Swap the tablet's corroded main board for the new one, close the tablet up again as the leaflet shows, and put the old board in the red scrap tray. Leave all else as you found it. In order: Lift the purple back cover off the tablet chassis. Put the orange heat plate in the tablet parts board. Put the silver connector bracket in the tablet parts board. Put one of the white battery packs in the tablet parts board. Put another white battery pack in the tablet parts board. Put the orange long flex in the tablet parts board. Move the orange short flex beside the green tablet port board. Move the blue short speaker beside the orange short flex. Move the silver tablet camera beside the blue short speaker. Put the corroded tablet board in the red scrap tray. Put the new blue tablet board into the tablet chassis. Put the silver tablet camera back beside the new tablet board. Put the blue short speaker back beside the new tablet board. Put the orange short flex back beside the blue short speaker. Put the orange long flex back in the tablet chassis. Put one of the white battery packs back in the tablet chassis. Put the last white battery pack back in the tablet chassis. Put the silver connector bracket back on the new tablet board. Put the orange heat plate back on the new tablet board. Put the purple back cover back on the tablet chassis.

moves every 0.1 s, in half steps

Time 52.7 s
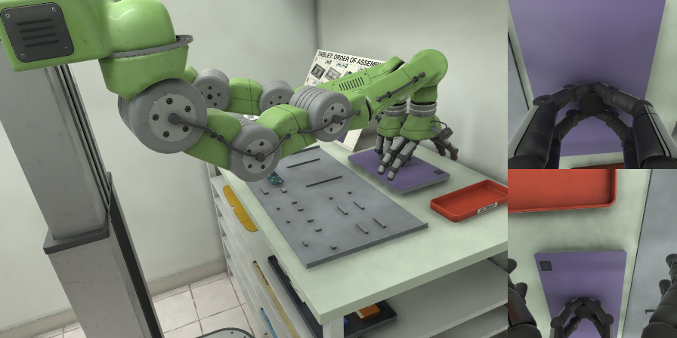C527 R591619462500600500406500467126t518402630i518597632m482597632r482403632e524560425 L587626490506600503595493529000t520508644i518492643m482493643r482508644e506570485

Re505498502 Le503496501
hold
hold
Re505498502 Le503494501
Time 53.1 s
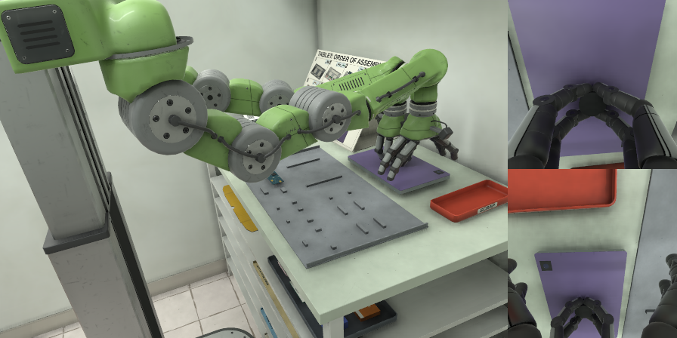C527 R591619462500600500406500467126t518402630i518597632m482597632r482403632e524560425 L587626490506600503595493529000t520508644i518492643m482493643r482508644e506570485

Re505500502 Le503496501
hold
hold
Re505498502 Le503494501
hold
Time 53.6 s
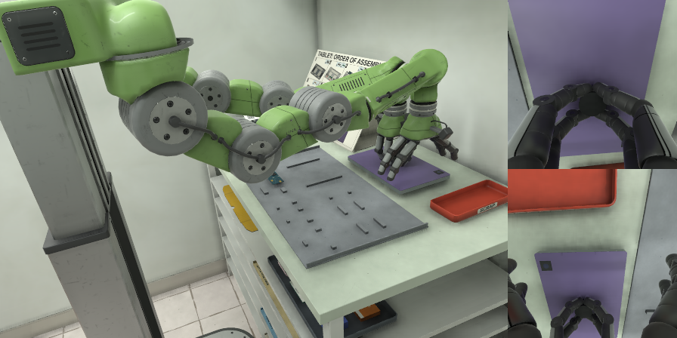C527 R591619462500600500406500467126t518402630i518597632m482597632r482403632e524561425 L587626490506600503595493529000t520508644i518492643m482493643r482508644e506570485

hold
Re505498502 Le503494501
hold
hold
Re505498502 Le503494501
hold
hold
hold
Re505498502 Le503494501
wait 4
Re505500502 Le503494501
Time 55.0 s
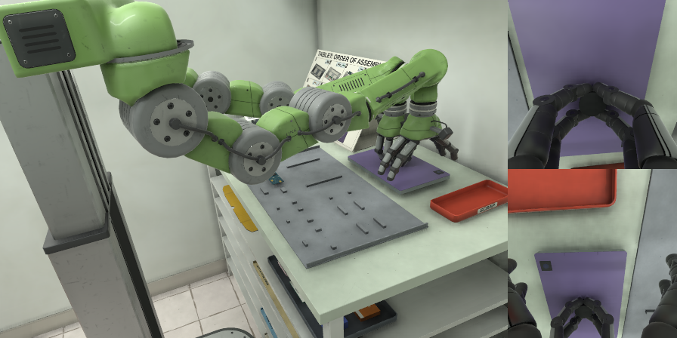C527 R591619462500600500406500467126t518402630i518597632m482597632r482403632e524561425 L587626490506600503595493529000t520508644i518492643m482493643r482508644e506571485

hold
hold
hold
hold
Re505498502 Le503494501
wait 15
L496496499
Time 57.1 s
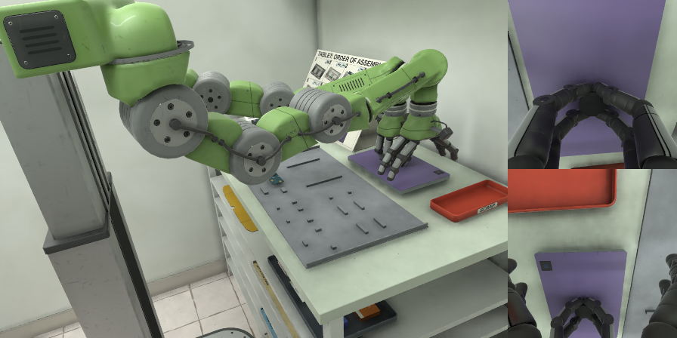C527 R591619462500600500406500467126t518402630i518597632m482597632r482403632e524561425 L587626490506600503595493529000t520508644i518492643m482493643r482508644e506571485

L496498499
L496500499
L496500499
L496500499
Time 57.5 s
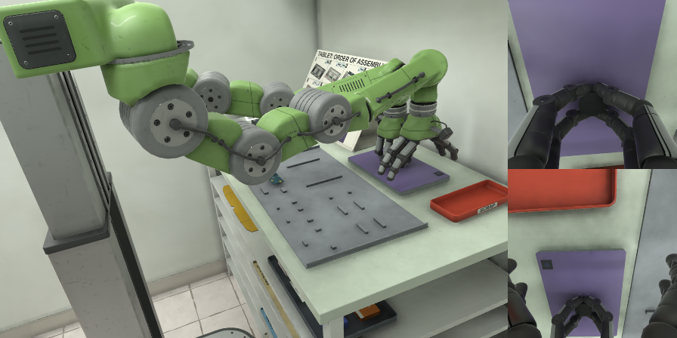C527 R591619462500600500406500467126t518402630i518597632m482597632r482403632e524561425 L587627490506600503595493529000t520508644i518492643m482493643r482508644e506571485

L496498499
L496498499
L496498499
L494500500
